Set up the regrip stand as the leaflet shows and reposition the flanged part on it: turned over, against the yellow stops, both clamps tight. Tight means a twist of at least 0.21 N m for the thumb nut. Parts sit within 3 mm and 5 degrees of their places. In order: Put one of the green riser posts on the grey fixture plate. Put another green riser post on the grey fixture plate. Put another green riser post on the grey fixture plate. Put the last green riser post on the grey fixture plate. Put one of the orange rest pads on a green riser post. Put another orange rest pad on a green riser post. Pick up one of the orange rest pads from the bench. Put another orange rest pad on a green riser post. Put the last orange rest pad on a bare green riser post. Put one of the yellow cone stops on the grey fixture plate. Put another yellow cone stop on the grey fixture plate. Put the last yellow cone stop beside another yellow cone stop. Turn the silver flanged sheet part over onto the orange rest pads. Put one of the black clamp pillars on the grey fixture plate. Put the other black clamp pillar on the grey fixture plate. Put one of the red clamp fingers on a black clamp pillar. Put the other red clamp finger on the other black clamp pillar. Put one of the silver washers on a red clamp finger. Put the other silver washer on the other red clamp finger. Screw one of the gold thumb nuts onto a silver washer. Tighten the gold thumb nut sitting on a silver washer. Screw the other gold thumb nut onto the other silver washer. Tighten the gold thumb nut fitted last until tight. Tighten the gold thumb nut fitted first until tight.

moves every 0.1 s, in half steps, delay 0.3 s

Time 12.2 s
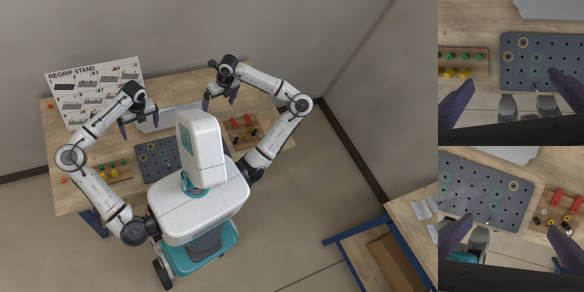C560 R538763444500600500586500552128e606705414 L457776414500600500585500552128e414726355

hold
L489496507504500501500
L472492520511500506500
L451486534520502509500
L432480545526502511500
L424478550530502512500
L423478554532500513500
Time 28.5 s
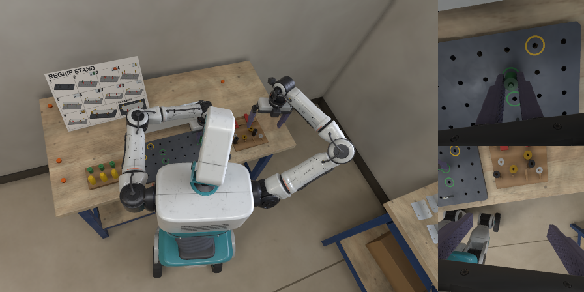C560 R589763426500600500600500508128e637705368 L525828440500600500593500536020e456752412

L499502502
L501506503
L502510501502500501500
L500512500
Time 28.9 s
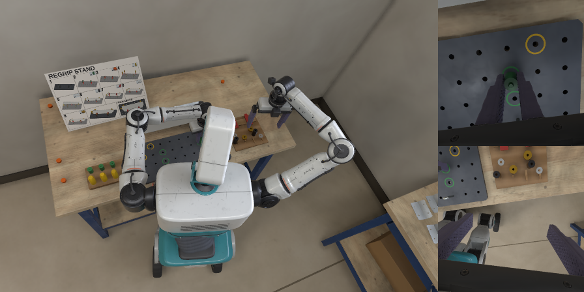C560 R589763426500600500600500508128e637705368 L525829439500600500593500536020e455752412

L500514500
L500514500
L500516500
L500518500
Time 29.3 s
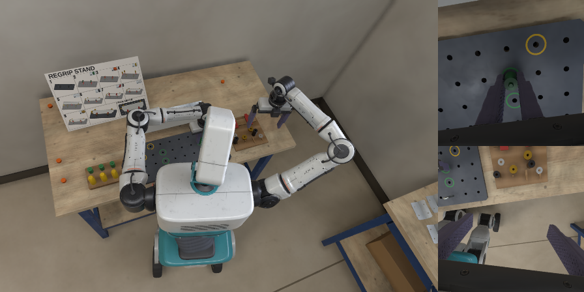C560 R589763426500600500600500508128e637705368 L525831439499600501593500536020e456753412

L500520500498500499500
L498520499
L498520499497500501500
hold
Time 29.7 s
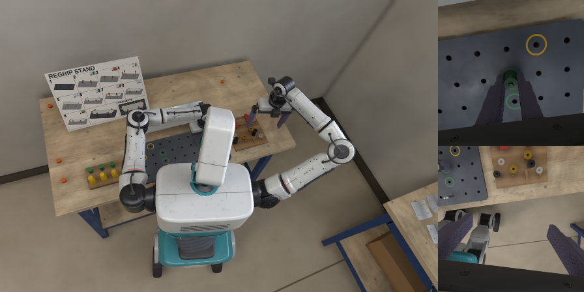C560 R589763425500600500600500508128e637705368 L525831439500600501593500536020e456754412

L496520499497500501500
L497518497497500501500
L499502502500500500500
hold
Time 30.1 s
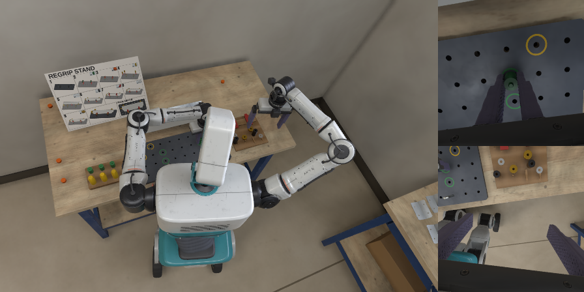C560 R589763425500600500600500508128e637705368 L525831439500600500593501536020e456754412

hold
R500500500
hold
hold
L501500503
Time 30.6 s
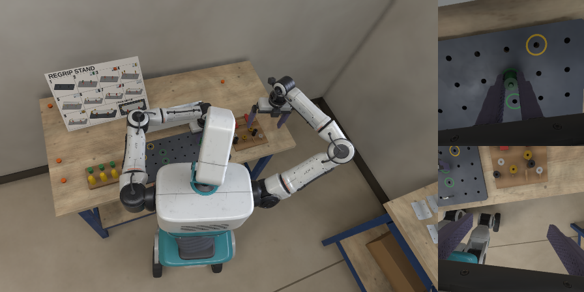C560 R589763426500600500600500508128e637705368 L525831439500600499593500536020e456754412

hold
hold
L501498503
hold
L499496502
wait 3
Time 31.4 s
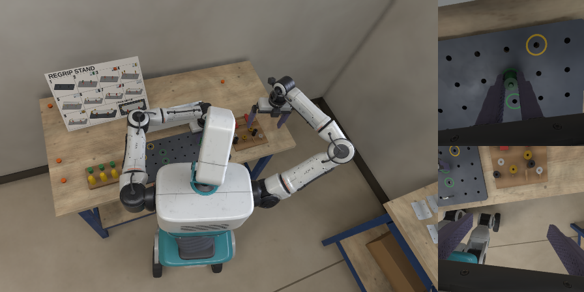C560 R589763426500600500600500508128e637705368 L525831439499600499593501536020e456754412

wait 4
L501498503
L501496503
hold
L499496502
hold
hold
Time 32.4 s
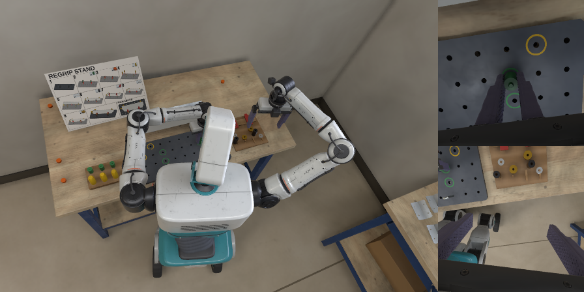C560 R589763426500600500600500508128e637705368 L525831439500600499593501536020e456754412

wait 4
L499502502
L499506502
L499512502
L499516502
L499516502
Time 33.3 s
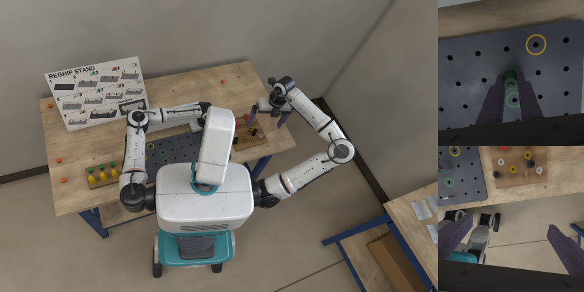C560 R589763426500600500600500508128e637705368 L525830439500600499593501536020e456754412

L499522502
L499526502
L499530502
L499534502
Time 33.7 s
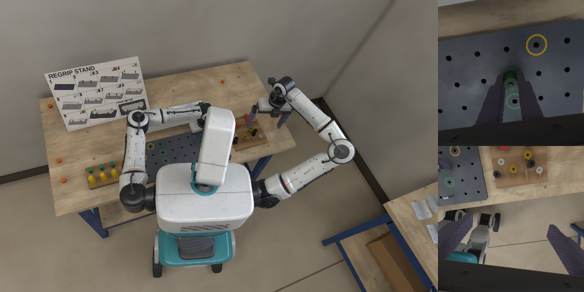C560 R589763425500600500600500508128e637705368 L525831439500600500593500536020e456755412

hold
L499530502
L500530500
L500532500
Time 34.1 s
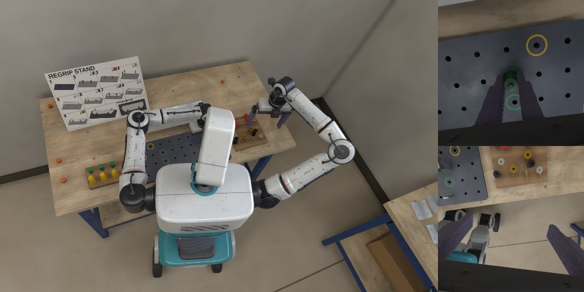C560 R589763425500600500600500508128e637705368 L525832439500600500593500536021e456755412

hold
hold
hold
L501506503
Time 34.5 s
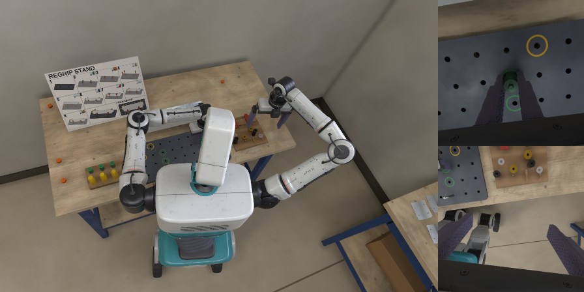C560 R589763425500600500600500508128e637705368 L525833439500600500593500536021e456755412

L499516502
L500524500
L499500502
R501504504
hold
